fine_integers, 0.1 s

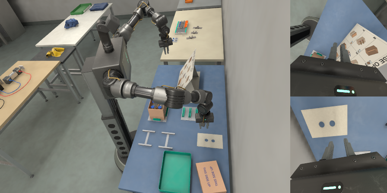R 601 -327 95, 0 0 -100, -99 11 0, 33. L 430 348 298, 0 0 -100, 99 13 0, 12. Base. Camera 377 -1133 1222, -11 72 -69, 99 -2 -17
60080,-32659,9521,-20951,23409,30,3335,43046,34780,29782,-20716,-23598,7,1205,0,0,0

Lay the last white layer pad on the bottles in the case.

62802,-37190,6403,-19590,24559,31,3335,43090,34864,29727,-20714,-23595,18,1205,-16,0,1
